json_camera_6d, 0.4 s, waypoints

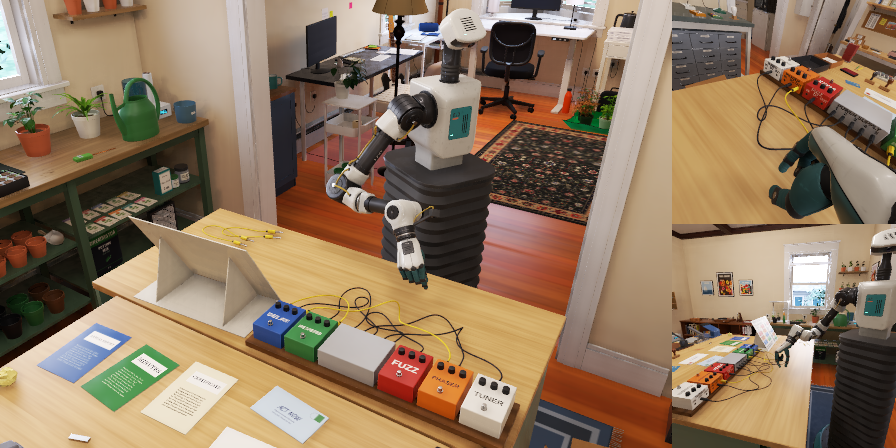R 265 173 1709, 37 83 41, -12 48 -87, 10, tips 16 29 125, 15 64 126, 7 44 74, -10 40 66, -21 39 60. Base. Camera 1051, 0 -88 -48
{"arm": {"position": [0.265, 0.173, 1.709], "rotation": [0.921, -0.277, -0.276, -0.118, 0.477, -0.871], "gripper": 0.010, "thumb": [0.016, 0.029, 0.125], "index": [0.015, 0.064, 0.126], "middle": [0.007, 0.044, 0.074], "ring": [-0.010, 0.040, 0.066], "little": [-0.021, 0.039, 0.060]}, "base": [0.000, 0.000, 0.000]}

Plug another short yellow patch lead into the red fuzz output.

{"arm": {"position": [0.266, 0.174, 1.708], "rotation": [0.921, -0.275, -0.276, -0.118, 0.478, -0.870], "gripper": 0.010, "thumb": [0.015, 0.029, 0.125], "index": [0.014, 0.064, 0.126], "middle": [0.007, 0.044, 0.074], "ring": [-0.010, 0.040, 0.066], "little": [-0.021, 0.039, 0.060]}, "base": [-0.018, -0.014, -0.021]}
